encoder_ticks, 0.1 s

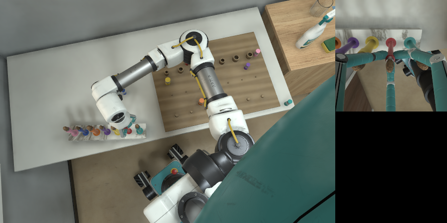R joints 84 27 -89 112 -96 89 62, 373 16 132, -2 2 -100, -92 -40 1, 9, tips 0 -13 198, 9 5 197, -8 4 198. Torso joints 380. Base. Camera 91 1 1212, 20 -16 -97, -62 -79 0
3002,2350,1037,3326,955,3066,2754,9,0,-13,198,9,5,197,-8,4,198,380,0,0,2048

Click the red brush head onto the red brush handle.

2997,2350,1033,3325,948,3061,2753,45,0,20,183,-23,-23,177,24,-22,177,380,0,0,2048
